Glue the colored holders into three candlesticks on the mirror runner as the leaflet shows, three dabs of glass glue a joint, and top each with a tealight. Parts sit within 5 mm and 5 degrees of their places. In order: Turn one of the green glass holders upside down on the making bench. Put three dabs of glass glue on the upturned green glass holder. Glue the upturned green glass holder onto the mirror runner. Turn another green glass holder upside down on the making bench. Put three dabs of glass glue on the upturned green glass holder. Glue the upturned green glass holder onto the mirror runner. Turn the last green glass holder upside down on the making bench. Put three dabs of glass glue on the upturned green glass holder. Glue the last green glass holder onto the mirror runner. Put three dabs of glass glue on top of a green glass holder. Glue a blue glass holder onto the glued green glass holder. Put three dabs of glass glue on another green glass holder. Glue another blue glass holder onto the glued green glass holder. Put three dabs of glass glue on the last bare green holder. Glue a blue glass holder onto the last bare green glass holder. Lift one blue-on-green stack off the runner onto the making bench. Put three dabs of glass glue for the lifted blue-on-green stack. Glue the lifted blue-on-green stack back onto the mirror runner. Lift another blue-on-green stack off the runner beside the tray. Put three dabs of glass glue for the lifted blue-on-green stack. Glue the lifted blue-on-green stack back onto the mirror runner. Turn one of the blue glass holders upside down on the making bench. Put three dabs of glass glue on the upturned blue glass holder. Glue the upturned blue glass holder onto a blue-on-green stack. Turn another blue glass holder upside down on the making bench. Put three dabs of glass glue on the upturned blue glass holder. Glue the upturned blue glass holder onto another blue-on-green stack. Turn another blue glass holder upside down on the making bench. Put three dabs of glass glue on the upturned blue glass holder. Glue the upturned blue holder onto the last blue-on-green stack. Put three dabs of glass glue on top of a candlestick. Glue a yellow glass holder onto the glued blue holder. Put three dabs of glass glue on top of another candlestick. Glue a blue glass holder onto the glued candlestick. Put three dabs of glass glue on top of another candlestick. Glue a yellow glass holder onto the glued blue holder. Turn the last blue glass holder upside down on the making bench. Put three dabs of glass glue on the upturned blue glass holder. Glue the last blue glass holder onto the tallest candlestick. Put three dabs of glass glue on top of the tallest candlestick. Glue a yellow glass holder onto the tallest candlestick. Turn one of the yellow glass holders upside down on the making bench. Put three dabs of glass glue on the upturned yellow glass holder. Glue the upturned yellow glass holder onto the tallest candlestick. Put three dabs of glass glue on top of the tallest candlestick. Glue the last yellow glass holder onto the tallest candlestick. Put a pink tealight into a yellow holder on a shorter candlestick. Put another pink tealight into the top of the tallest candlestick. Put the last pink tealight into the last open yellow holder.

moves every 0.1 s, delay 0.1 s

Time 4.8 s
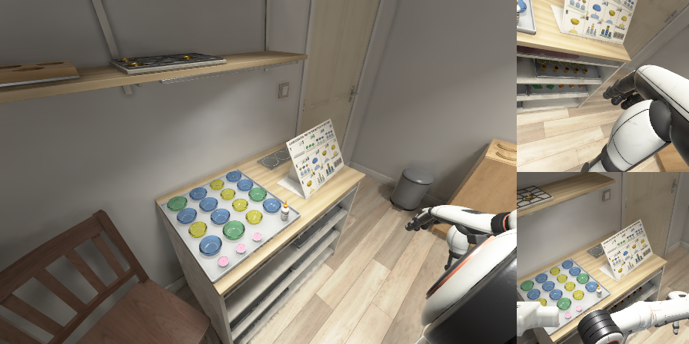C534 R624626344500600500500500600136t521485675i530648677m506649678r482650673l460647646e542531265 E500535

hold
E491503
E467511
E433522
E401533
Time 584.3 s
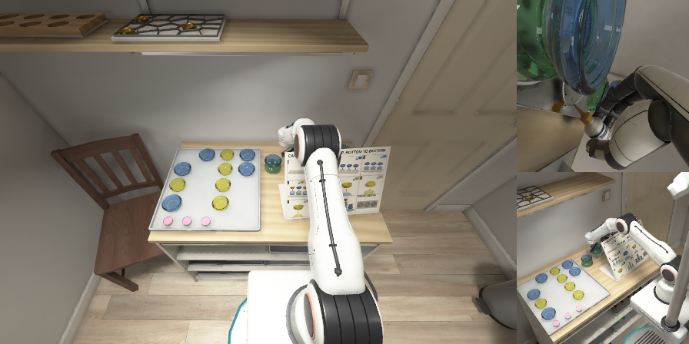C549 R595688434574550454549508587026t522538677i533585678m508586678r486561580l469559572e537586351 E500550

R500498498t499512497i499495498r500501499
R500497497t499510498i499496499m501499500
R499496496500501500500
R499496495500502500500t500508498
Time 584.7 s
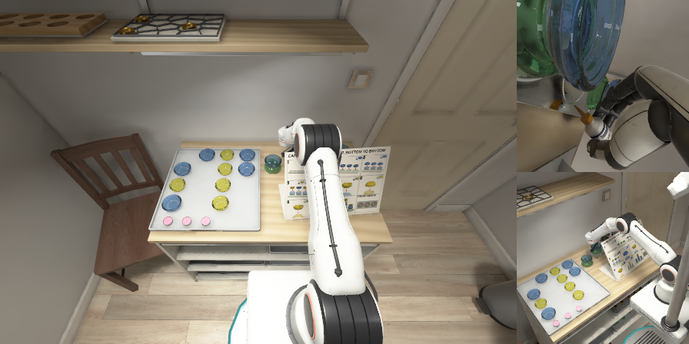C549 R595687433574549454549508587027t521539677i533586678m510588679r486562579l469560572e537585351 E500550

R498497495501505499500m499496498r500499501l501499501
R498499496502508498500r500499502
R498501496502509498500i500496499l501499502
R499501496502510498500t501508499m500497499r500499502
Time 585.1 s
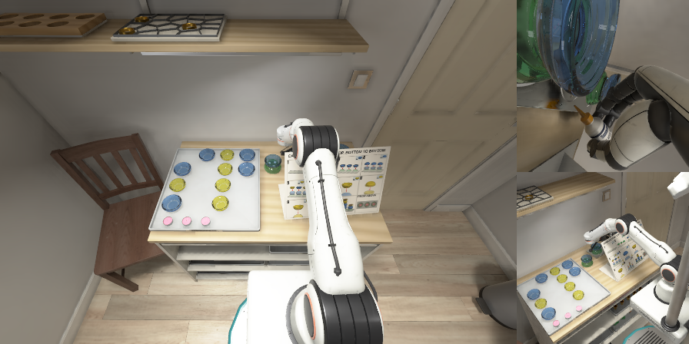C549 R594687431570549449556505583027t520538677i533586679m509588678r486560581l469559573e536587351 E500550

R499500496503510497500
R499501496502510497500t501507499l501500501
R499502498501507498500
R498503500501505499500
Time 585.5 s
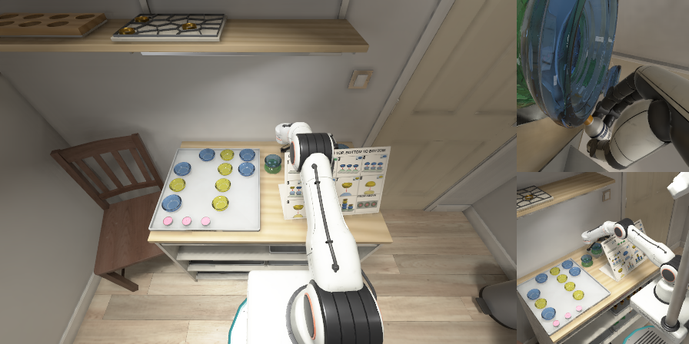C549 R593687429564549441568500573027t521538677i534586679m509588678r486560582l469558575e536595353 E500550

R498503500
R498502500500501499500
R499500500
hold
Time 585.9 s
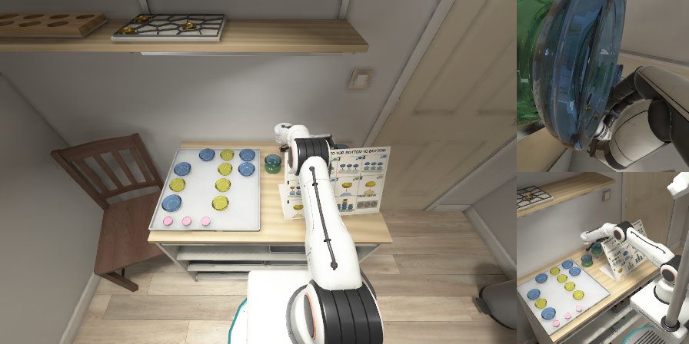C549 R592689429562549439570499571027t521538677i534586679m509588678r486560583l469558575e535600354 E500550

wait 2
Rt502511497i499495498m500495498r500500501
Rt502515497i498493498m500494498r500500499
Rr499501498l500501499
Rt502515497i499492498r499501497l500501498
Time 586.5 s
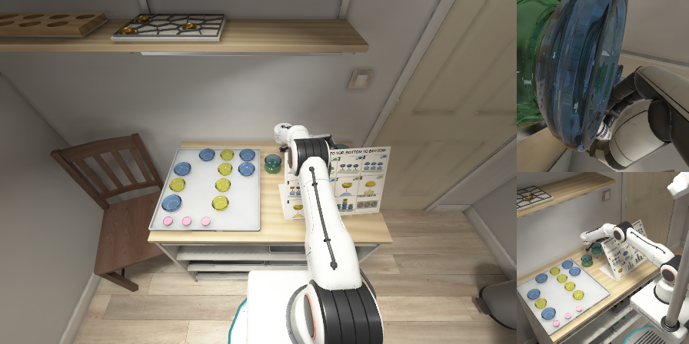C549 R592689430562549439570499571027t521539677i534586678m509588678r486560583l469558575e535600355 E500550

Rm499493497
hold
hold
R499500501
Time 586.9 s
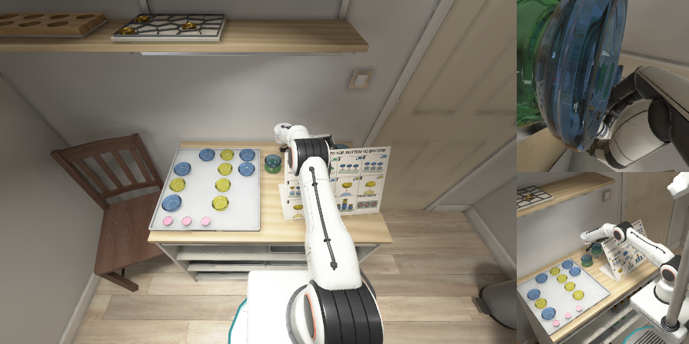C549 R592689430562549439570499571026t522539677i534586679m509588678r485560580l469559573e535600355 E500550

R498501502
hold
R499500500
hold
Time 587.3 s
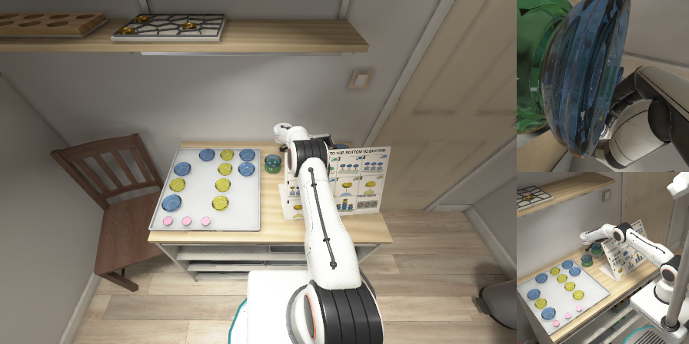C549 R591689430562549439570499571026t522539677i534586679m509588678r485560580l469559573e535602355 E500550

hold
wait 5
R501498499t501512497m500495498r500501499l500500499
R501496499t501510498i498493498m500496499
R502492498t501509498i499494498
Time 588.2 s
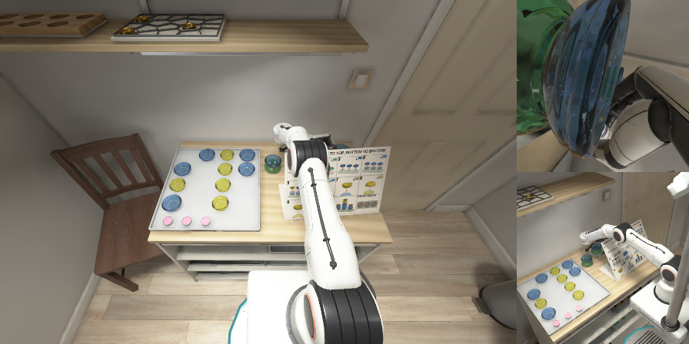C549 R591689430562549439570499571026t522539677i534586679m509588678r485561580l469559573e535602355 E500550

R502487497t501509498
R502482497t501508498i499495498m500497499
R501479498500499500500r500500501l501500501
R501478501500498500500r500499501
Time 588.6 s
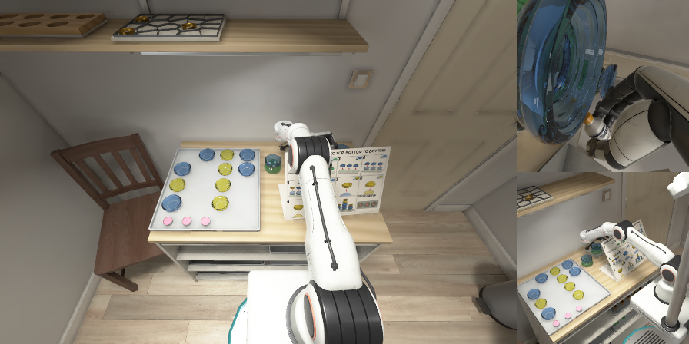C549 R592685430563549439570499571027t522539677i534586678m509588678r486561580l468559572e535597354 E500550

R501480504499496501500t501508498i499496499r500499502l501499502
R501486509497492501500
R501491512495488501500
R501495514495486502500t501507499r500500501l501500501
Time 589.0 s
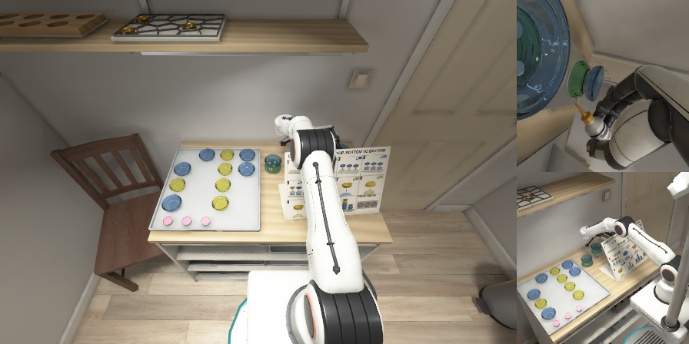C549 R593677433567548443565501576027t522539677i533587678m509588678r486560582l469558574e535590352 E500550

R502495516495485502500
R502496516495484502500
R502497516496483503500
R502496516496483503500
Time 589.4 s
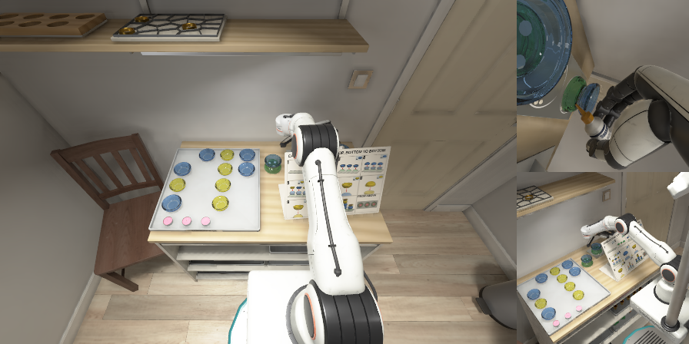C549 R594675440577545455546510588027t522539677i533587678m509588678r486560583l469558575e536585350 E500550

R503496516495484503500
R504496516495484503500
R504496516496484503500
R504495516496484503500
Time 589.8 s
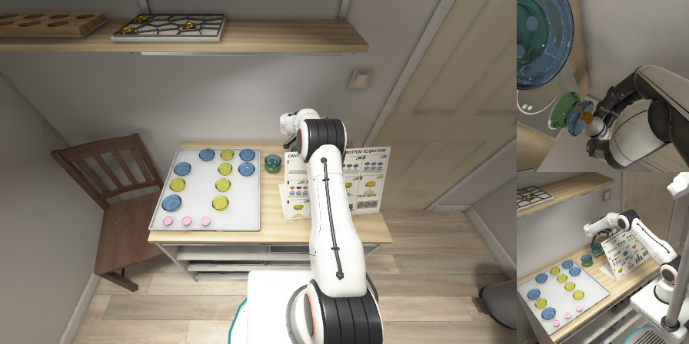C549 R595674449585545471523519595027t522539677i533587678m509588678r486560583l469558575e538579348 E500550

R504496516495483503500
R504496516495483503500
R504496515496484503500
R504496514496486503500
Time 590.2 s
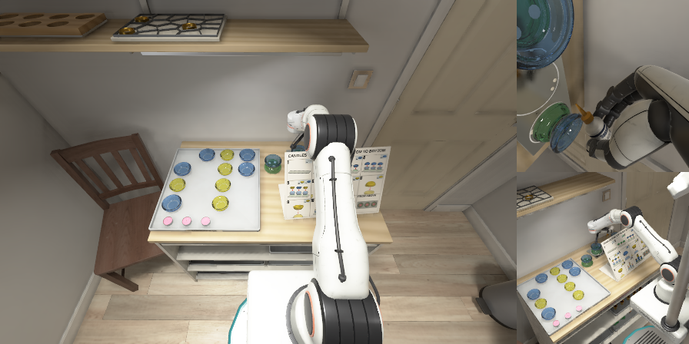C549 R597672457588546489498527596027t522539677i533587678m509588678r486560583l469558575e541575346 E500550

R504496512497488502500
R503497509498491502500
R503498504499495502500
R502498501500498501500t500507498i500496499r500499501l501500501
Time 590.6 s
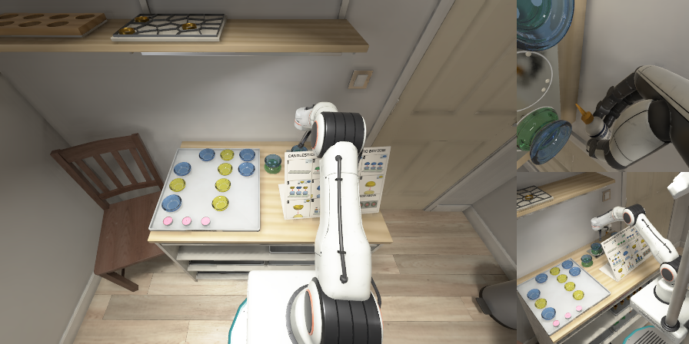C549 R598671464588548502481533593027t522539677i533587678m509588678r486560583l469558575e545573345 E500550

hold
hold
R498501500500499500500
R495503500500497499500
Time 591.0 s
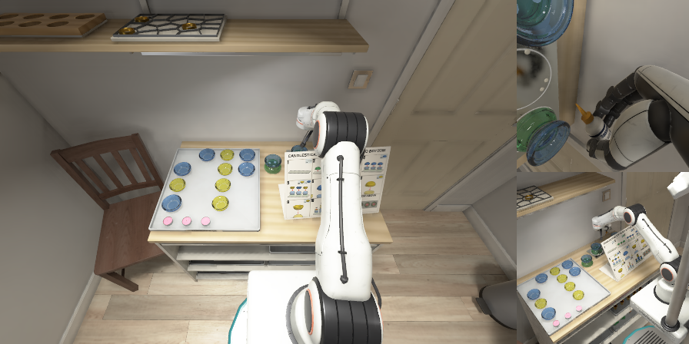C549 R598671464588548503479533592027t522539677i534587678m509588678r486559584l470558576e545573345 E500550

R492507501501496497500
R489510502501495496500
R486514503500493495500
R485514503501492495500
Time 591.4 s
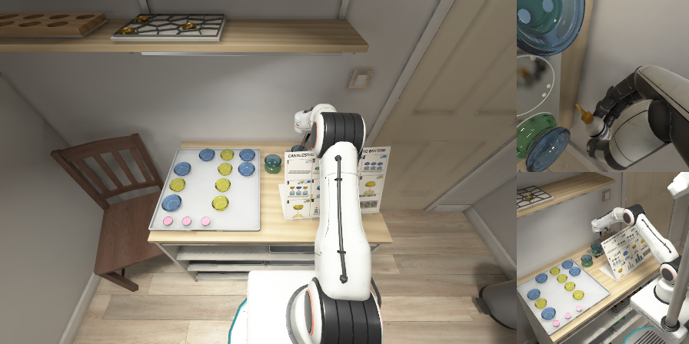C549 R595674466589545508475533591027t522539677i534587678m509588678r486559584l470558576e544574345 E500550

R487515502501493496500
R490515501500495496500
R495515501500497498500
R497514500
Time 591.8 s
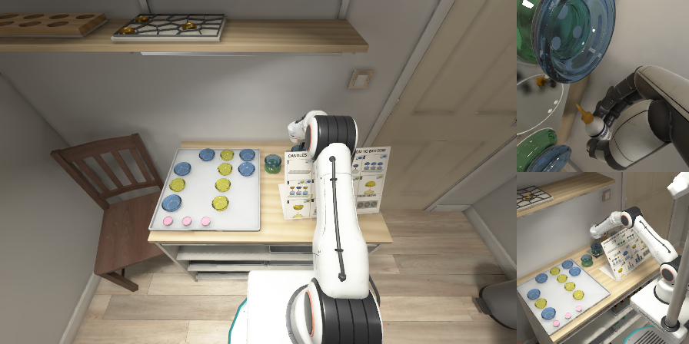C549 R589681467591539517468535588027t522539677i534587678m509588678r486559584l470558576e542577347 E500550

R499512498
R498510498
R498508497
R497506497
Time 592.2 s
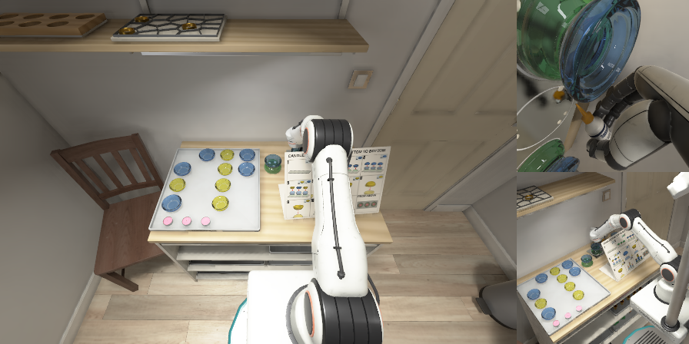C549 R588687468590539518467535588027t522539677i534587678m509588678r486559584l470558576e541581349 E500550

R498503497
R498500498
hold
R500499499
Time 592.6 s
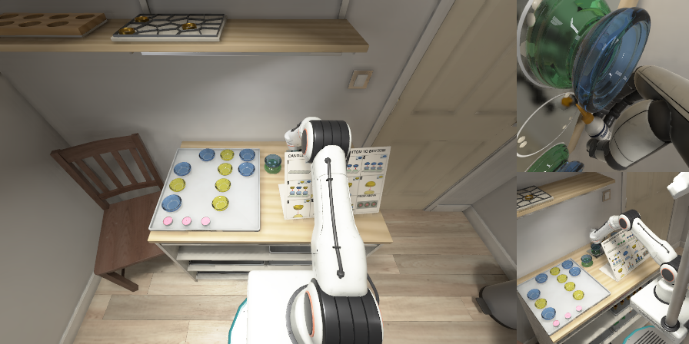C549 R587689467590539518467535588027t522539677i534587678m509588678r486559584l470558576e541581349 E500550

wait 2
R500499499500500499500t500510498i499494498m499495498
Rt500514497i499492498m499493497r500501498l500500499
Rt501515497r500501497l500501498
Rl500501497
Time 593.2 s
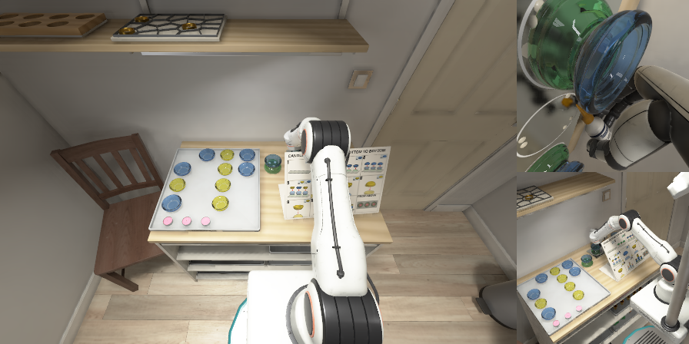C549 R587689467591538518468535588027t521539677i534586678m509588678r486559583l470558576e540582349 E500550

Rr499501497
hold
hold
R499499499
R498499499
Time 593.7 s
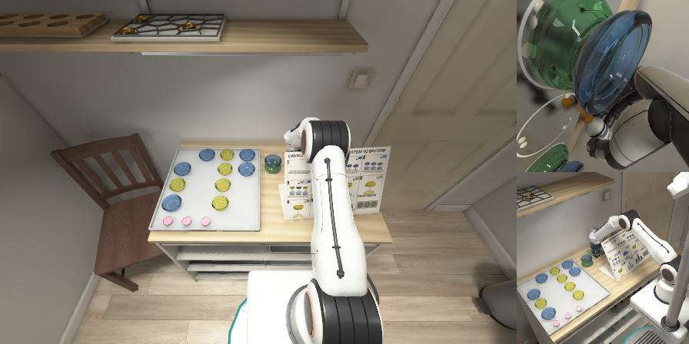C549 R587689467591538518468535588026t522539677i534586679m509588678r485561580l469559573e540582349 E500550

R498500499
R498500499
hold
hold
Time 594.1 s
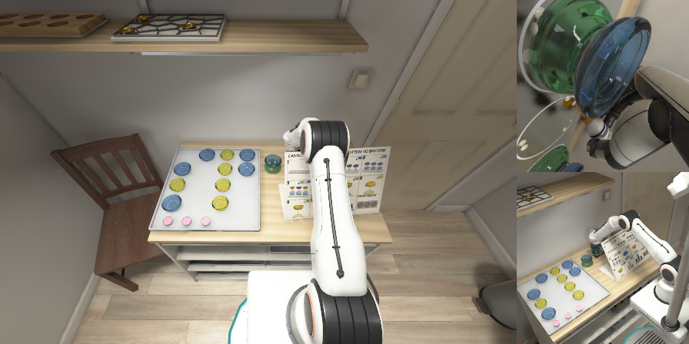C549 R586689467591538518468535588026t522539677i534586679m509588678r485561580l469559573e540582349 E500550

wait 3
R500495499t501512497i498493498m500494498
R500491499t501510498i498494498m500495498
R500485499t501509498i499495498m500496498
R499481498
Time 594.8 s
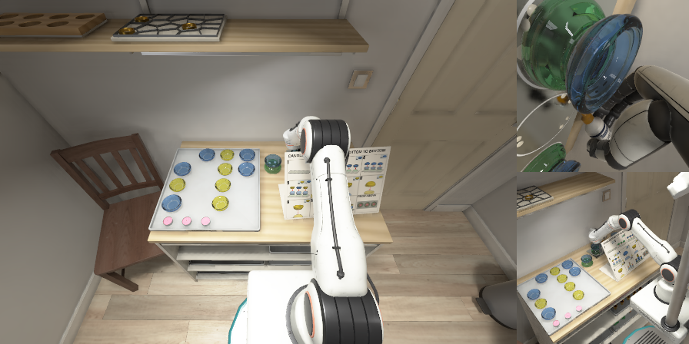C549 R586687467591538519468535588027t522539677i533586678m509588678r485561580l469559573e540581349 E500550

R494476498500500500500t501508499m500496499
R487473497499499498500i499496499m500497499r500500501
R477470495498499496500l501499501
R470470492497499495500r500500502
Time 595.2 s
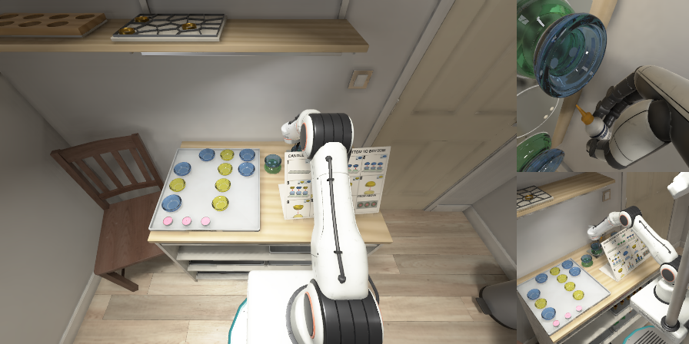C549 R582676466591536520467536587027t522539677i534586678m509588678r485560580l469559573e538574346 E500550

R462470489496498494500t500507498l501499502
R458471486494498493500r500500501
R456474482493497492500
R455475479492497492500
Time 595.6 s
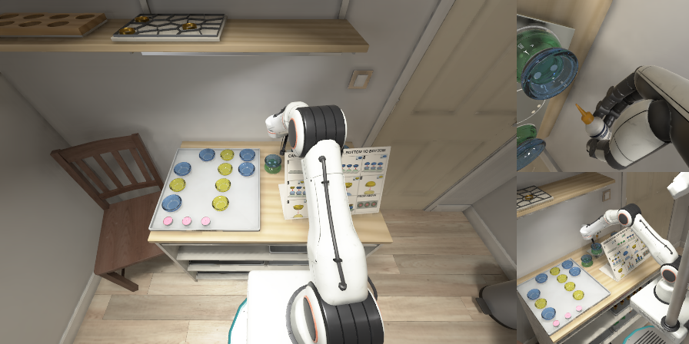C549 R565664462593529521467545583027t522539677i533586678m509588678r486560582l469558575e531566340 E500550

R458479476491496491500
R461482474490495491500
R463486472489494490500r500499501l501500501
R467489472488494490500
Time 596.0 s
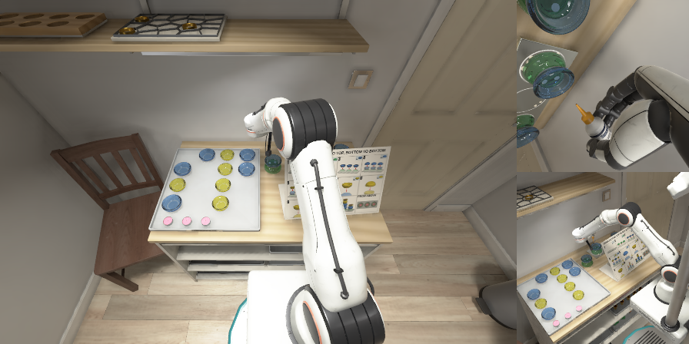C549 R547654452594520527467560573027t522539677i533586678m509588678r486560582l469558575e522559333 E500550

R472492474488494490500
R475493475488493489500
R479495475488493489500
R481497476488493490500
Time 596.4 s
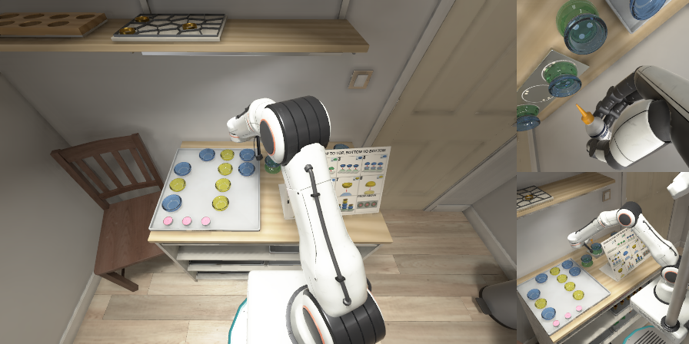C549 R534651441593510536470577557027t522539677i533586678m509588678r486559583l470558575e516555327 E500550

R483498478489493490500
R484499479489493490500
R485500480489492490500
R487501481489492490500
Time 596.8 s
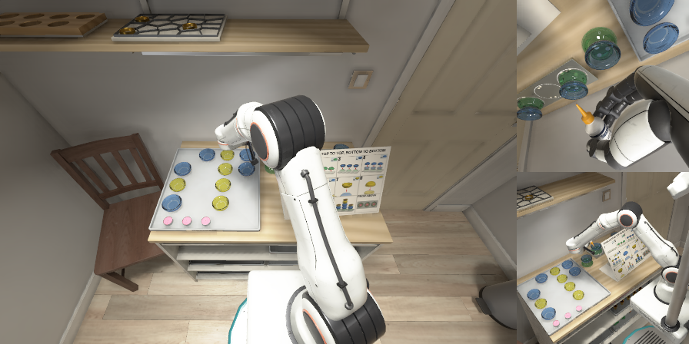C549 R526650433589503546477589539027t522539677i533586678m509588678r486559583l470558575e512552323 E500550

R488502481489492489500
R488503481489492489500
R489503481490492490500
R489503482490491490500
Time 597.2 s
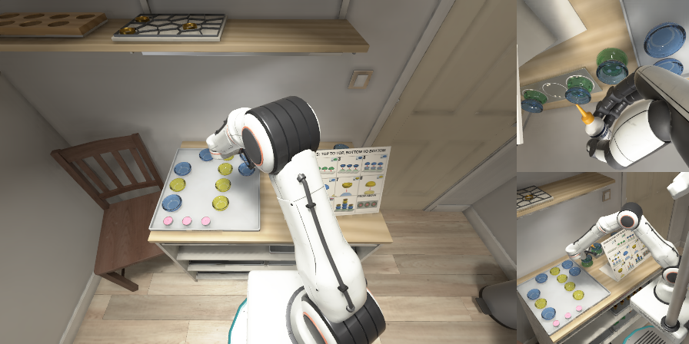C549 R520651426581498558488597521027t522539677i533586678m509588678r486559583l470558575e509551319 E500550

R490503482490492490500t501507499
R489504482489492490500
R489505482489491489500
R490505483490491489500
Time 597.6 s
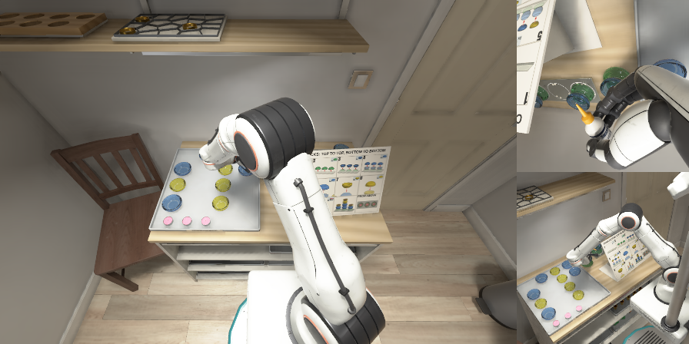C549 R514653419572496569501600504027t522539677i533586678m509588678r486559583l470558575e507550316 E500550

R491506483490492490500
R490506482490492490500
R491506481490491489500
R491506482490491489500
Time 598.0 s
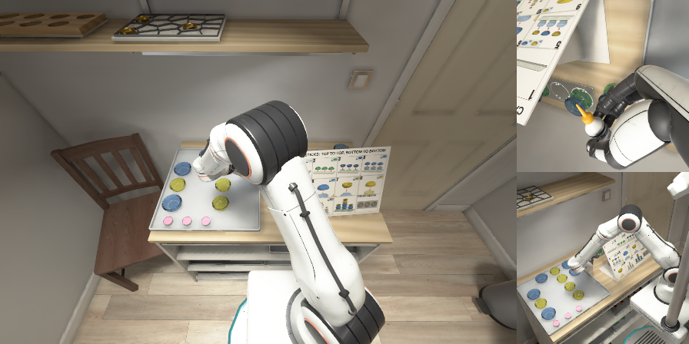C549 R508656412561497579518598490027t522539677i533586678m509588678r486559583l470558575e504549314 E500550

R492507483490492490500
R491507482490492490500
R491507482490491489500
R491507482491491489500
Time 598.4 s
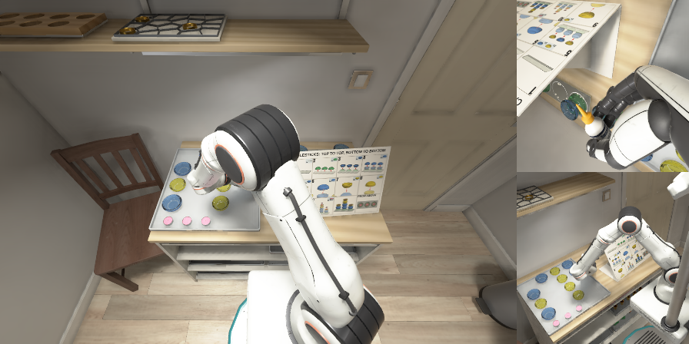C549 R503660405549501587536591479027t522539677i533586678m509588678r486559583l470558575e500549311 E500550

R492508481491492489500
R492507481490492489500
R492507481490492489500
R492507481491492489500
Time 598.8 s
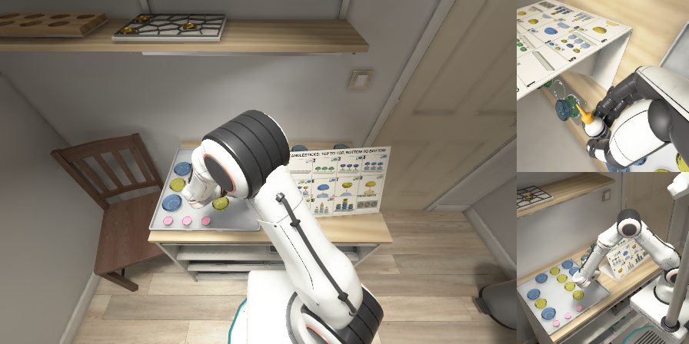C549 R499664397537507593554579472027t522539677i533586678m509588678r486559583l470558575e497550309 E500550

R493508479490492489500
R493508478490492489500
R492508477491492488500
R492507477491492488500
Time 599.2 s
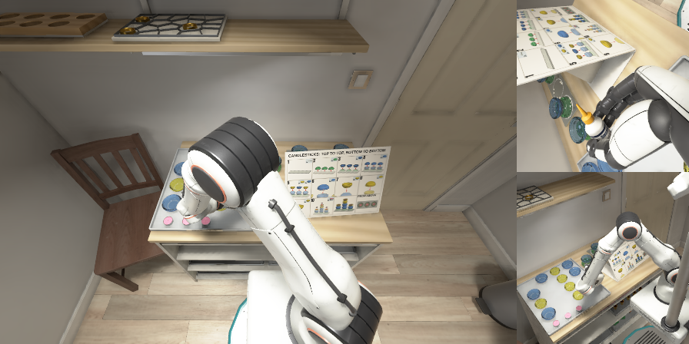C549 R494668388527516595570564469027t522539677i533586678m509588678r486559583l470558575e493551306 E500550

R492508477490493488500
R493508476491493488500
R493508475491493488500
R494507475491493488500
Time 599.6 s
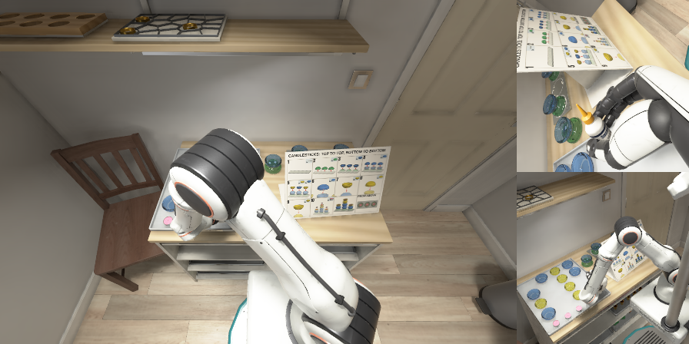C549 R490672377519526595584545471027t522539677i533586678m509588678r486559583l470558575e488553302 E500550

R495506474491493487500
R496506474491494487500
R496506473491494487500
R496507473491494487500
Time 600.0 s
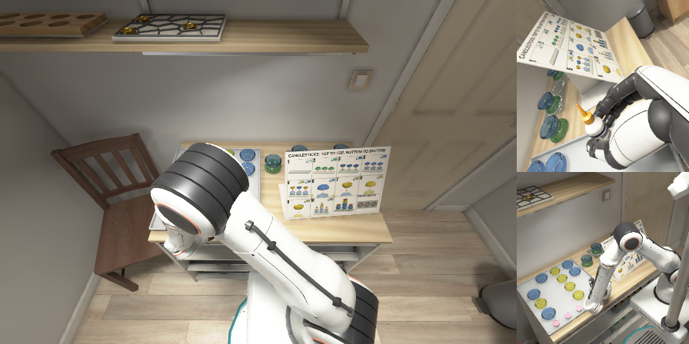C549 R487676366516536592594523475027t522539677i533586678m509588678r486559583l470558575e483554297 E500550

R497507474492494488500
R498508478494495490500
R500511485496497493500
R501514492497498495500
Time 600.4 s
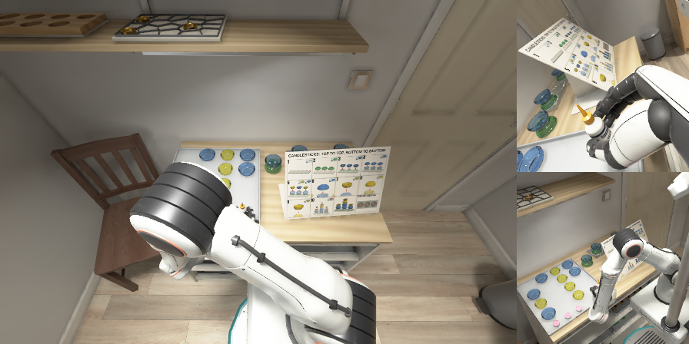C549 R486680355515544589598504482027t522538677i533586678m509588678r486559583l470558575e477557291 E500550

R501515498
R501516500
R501515501
R502512501
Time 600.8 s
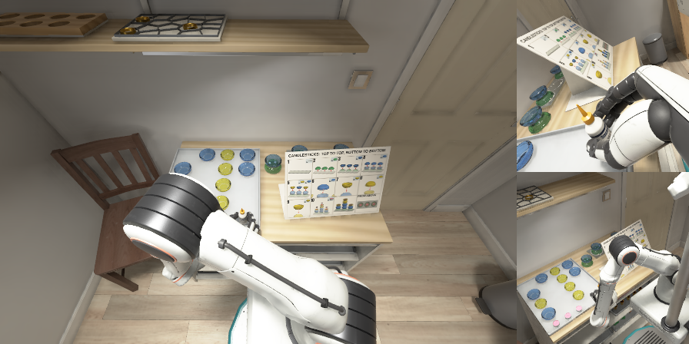C549 R486687354515544588598501483027t522538677i533586678m509588678r486559583l470558575e472563291 E500550

R502508500
R501505500i500497499
hold
hold
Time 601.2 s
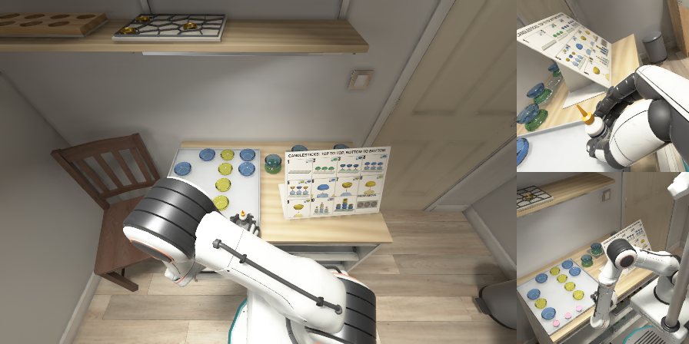C549 R486691354515545588599501483027t522538677i534586678m509588678r486559583l470558575e470567292 E500550

hold
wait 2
R502500501
hold
hold
